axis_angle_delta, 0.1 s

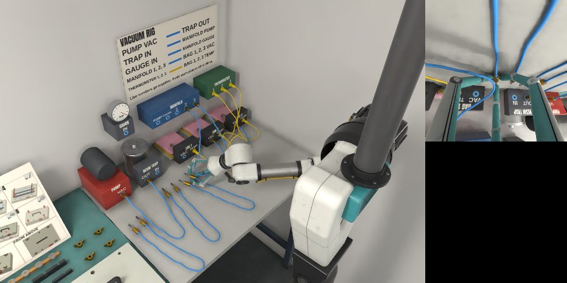R 632 -187 16, 69 15 -71, 15 92 35, 19, tips 0 -16 199, 13 8 199, -14 8 199. Base. Camera -149 555 1101, 51 -57 -64, -74 -67 0

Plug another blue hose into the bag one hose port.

position: -0.1 0.1 -0.3; rotation: 0.55 0.83 0.04 0.1; gripper: 2.3; thumb: 0.0 -0.1 0.1; index: 0.2 0.1 0.1; middle: -0.2 0.1 0.1
